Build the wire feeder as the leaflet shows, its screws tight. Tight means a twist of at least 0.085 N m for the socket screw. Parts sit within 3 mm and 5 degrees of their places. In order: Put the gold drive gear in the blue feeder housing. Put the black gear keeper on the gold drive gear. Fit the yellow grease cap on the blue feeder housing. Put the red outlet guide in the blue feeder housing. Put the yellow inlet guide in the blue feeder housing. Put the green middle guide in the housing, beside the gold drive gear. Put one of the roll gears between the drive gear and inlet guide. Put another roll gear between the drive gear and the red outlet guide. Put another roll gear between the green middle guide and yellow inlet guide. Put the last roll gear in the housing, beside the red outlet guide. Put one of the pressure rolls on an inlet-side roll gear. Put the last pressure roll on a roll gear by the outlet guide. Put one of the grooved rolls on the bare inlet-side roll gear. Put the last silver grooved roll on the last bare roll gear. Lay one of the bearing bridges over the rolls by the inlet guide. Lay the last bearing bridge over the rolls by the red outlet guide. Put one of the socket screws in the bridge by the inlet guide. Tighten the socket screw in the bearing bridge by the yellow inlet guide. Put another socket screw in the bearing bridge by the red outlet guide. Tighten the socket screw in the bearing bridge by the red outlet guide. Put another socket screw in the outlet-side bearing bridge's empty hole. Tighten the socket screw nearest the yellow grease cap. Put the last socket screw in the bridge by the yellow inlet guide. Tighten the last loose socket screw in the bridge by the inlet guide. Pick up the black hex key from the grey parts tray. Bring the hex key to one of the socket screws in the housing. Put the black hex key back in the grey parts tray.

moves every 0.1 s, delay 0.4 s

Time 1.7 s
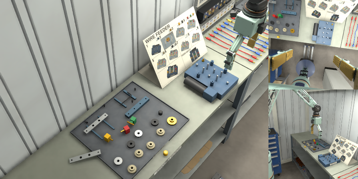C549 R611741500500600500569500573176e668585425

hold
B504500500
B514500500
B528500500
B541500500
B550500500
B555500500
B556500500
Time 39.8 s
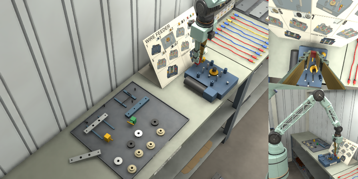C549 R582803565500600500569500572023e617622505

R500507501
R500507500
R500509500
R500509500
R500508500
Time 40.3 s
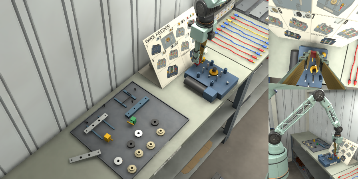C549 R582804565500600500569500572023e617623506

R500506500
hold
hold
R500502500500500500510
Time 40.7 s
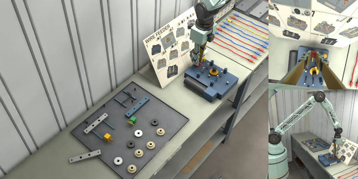C549 R582807565500600500569500572023e616625508

R500502500500500500506
hold
R500500500
hold
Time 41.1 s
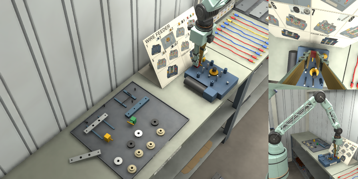C549 R582809565500600500569500572023e615626508

hold
hold
hold
hold
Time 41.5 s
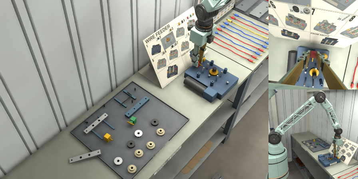C549 R582809566500600500569500572029e615626509

R499489499
R497479497500500500507
R485478486
R471487474
R461494465500499499500
R457498462
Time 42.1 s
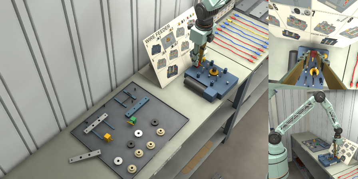C549 R582806565500600500569500572029e616625508

R456502460499498500500
R456503460
R456502460499499501500
R456502460499498501500
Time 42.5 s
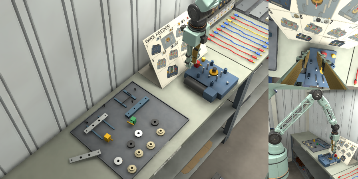C549 R569800553500600501569499573036e610620498

R456501460
R456501460
R456502460498499502500
R456502460498498502500
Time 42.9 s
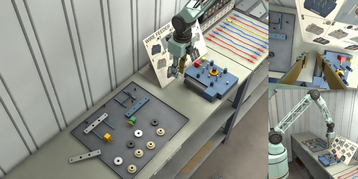C549 R550801535501600501567498574036e597619487

R455502460
R455501460499499501500
R456501460499498501500
R456501460
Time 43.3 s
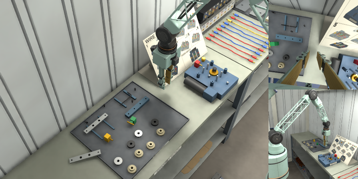C549 R531802517501600501566498575036e585620476

R456502460
R456502460499499502500
R456502460499498502500
R456502460
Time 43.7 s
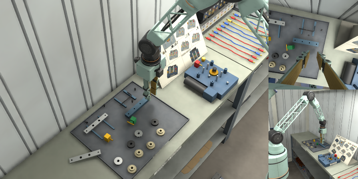C549 R511802499501600501564498577036e574623464

R455502460498498501500
R455502460
R456501461499499502500
R457502462500498502500
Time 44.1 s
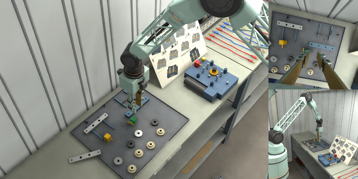C549 R492803481501600501563498578036e563628452

R460502465
R465505469499499502500
R477510479
R488514490
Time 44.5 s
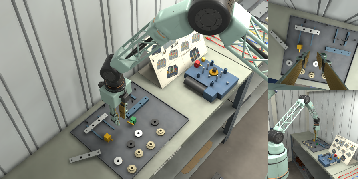C549 R473803463502600501561498579036e553634440

R495513497
R500508500
R501503501
hold
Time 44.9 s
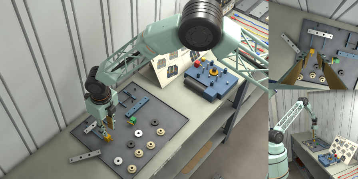C549 R461807451502600501560498580036e545642431

hold
hold
R499509501
R499518501
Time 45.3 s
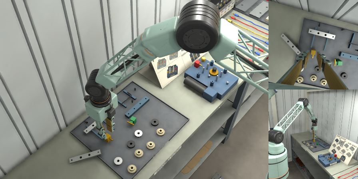C549 R460810451500600500560500580036e544644432

R499521501
R500516500
R500510500
R500506500
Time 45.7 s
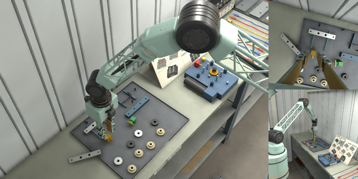C549 R460812451500600500560500580036e543645432

hold
R500500500500500500464
hold
hold
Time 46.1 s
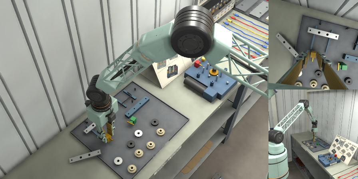C549 R460819451500600500560500580036e540650433

hold
hold
hold
hold
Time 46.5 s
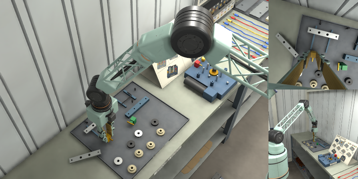C549 R460819451500600500560500580023e540650433

hold
R501488500
R503477501500501500500
R517472508500509500500
R532477515500519500500
R546483521499526500500
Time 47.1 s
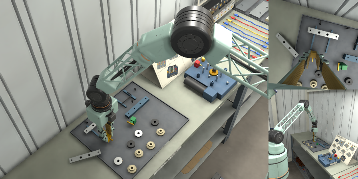C549 R460819451500600500560500580023e540650433

R552490525499530499500
R555496527499532498500
R556495527499533497500
R556495527500533497500
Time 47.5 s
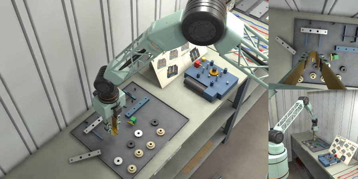C549 R469807456498600501574501567023e548639434

R556495526500532497500
R556495526500532497500
R556495527500532498500
R555496527500532498500
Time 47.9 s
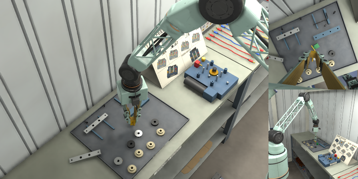C549 R493805468498600500597502523023e560627443

R555496526500532497500
R555495526500532497500
R555495527500532498500
R556495527500532498500
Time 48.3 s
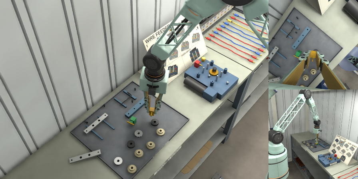C549 R518803480498600500597502474023e573618452

R556496527500532498500
R555495526500532497500
R555495527500532497500
R556495527500532497500
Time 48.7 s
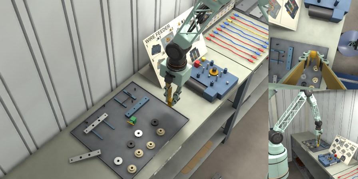C549 R542800492498600500573501431023e586611461

R556496527500532498500
R555496526501533498500
R556495527501533497500
R556495527501532497500
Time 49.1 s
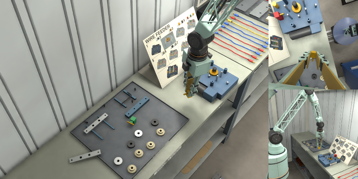C549 R566798504498600499531500405023e601606470

R556496527500532497500
R554496526500531497500
R551497525500529497500
R541502520501524497500
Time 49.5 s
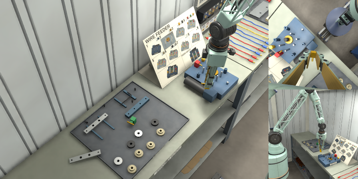C549 R590796515498600500481499402023e617602479

R529509515501518497500
R516516509501509497500
R506519504501502498500
R501515501
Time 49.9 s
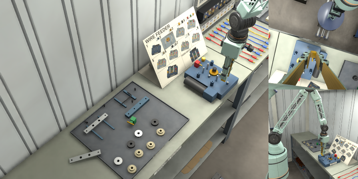C549 R613794526498600499440498420023e633601486

R500509501
hold
hold
hold
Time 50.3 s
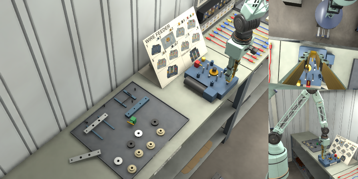C549 R619801530500600499431499428023e636605494

R499503500
R499506500500501500500
R500507501
R500506500
R500507500
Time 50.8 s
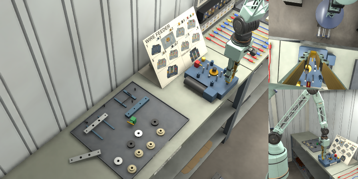C549 R619802530500600500431500428023e635606495

R500509500
R500509500
R500506500
R500503500
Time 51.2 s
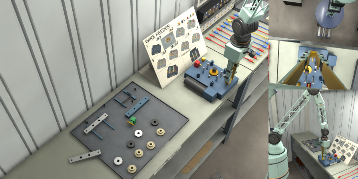C549 R619805530500600500430500428023e634608497

hold
hold
R500501500500500500510
R500501500500500500506
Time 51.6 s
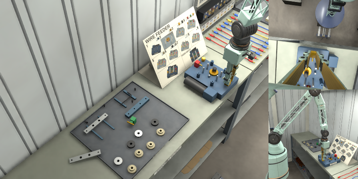C549 R619809530500600500430500428023e632611500

hold
hold
hold
hold
